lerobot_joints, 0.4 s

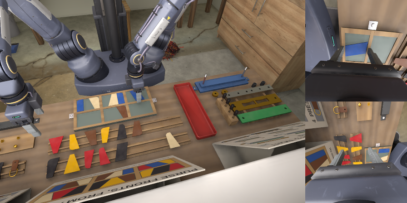R joints 8 14 5 95 -22 72 -86, 435 -302 161, 0 0 -100, -100 0 0, 75. L joints -18 30 24 133 -43 41 -11, 261 50 15, 0 0 -100, 100 0 0, 74. Torso joints 380. Camera 847 -46 674, -61 18 -77, 26 97 2
{"right_j1.pos": 8.1, "right_j2.pos": 13.7, "right_j3.pos": 5.4, "right_j4.pos": 95.2, "right_j5.pos": -22.2, "right_j6.pos": 71.7, "right_j7.pos": -85.7, "right_grip.pos": 68, "left_j1.pos": -18.4, "left_j2.pos": 29.7, "left_j3.pos": 23.7, "left_j4.pos": 133.5, "left_j5.pos": -42.7, "left_j6.pos": 41.4, "left_j7.pos": -11.4, "left_grip.pos": 68, "t1.pos": 379.8}

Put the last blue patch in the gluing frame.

{"right_j1.pos": 8.3, "right_j2.pos": 13.8, "right_j3.pos": 5.3, "right_j4.pos": 96.1, "right_j5.pos": -22.4, "right_j6.pos": 70.6, "right_j7.pos": -85.5, "right_grip.pos": 68, "left_j1.pos": -17.4, "left_j2.pos": 26.8, "left_j3.pos": 26.1, "left_j4.pos": 132.7, "left_j5.pos": -38.9, "left_j6.pos": 44.5, "left_j7.pos": -14.4, "left_grip.pos": 68, "t1.pos": 379.8}
